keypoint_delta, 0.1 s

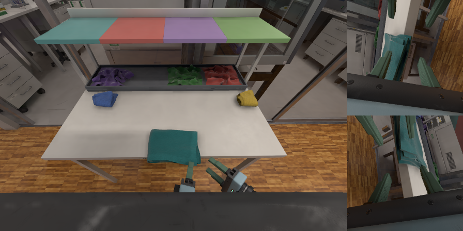R 153 530 155, -64 24 73, 0 -95 31, 60. L 68 531 140, 24 30 92, -1 95 -31, 55. Base. Head 0 52. Camera 1337, 0 78 62, 100 0 0

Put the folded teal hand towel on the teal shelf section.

R500500500500495502500505498 L502496509499500500497500500 E500500
